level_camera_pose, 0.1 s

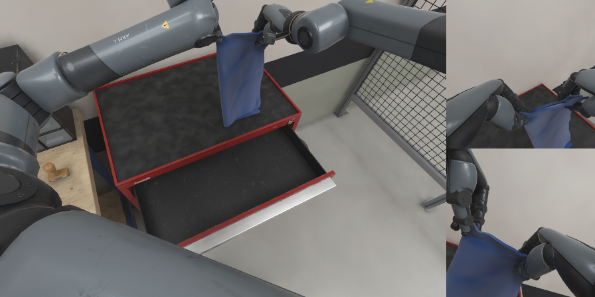R 96 379 600, -31 87 38, -15 -44 88, 0, tips 16 38 124, 24 54 126, 6 54 126, -13 48 121. L -16 347 559, 35 93 14, 32 2 -95, 0, tips 16 -37 124, 24 -53 126, 6 -52 124, -13 -48 121. Camera 1622, 0 84 53, 100 0 0
R524595400469587538485456588000t500500500i500500500m500500500r500500500 L496587390535593514532502405000t500500500i500500500m500500500r500500500

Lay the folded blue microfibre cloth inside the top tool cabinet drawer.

R524590398466587536487457590000t504524490i499485494m500490495r499501500 L496581388534593514532503405000t503476490i499515494m500506497
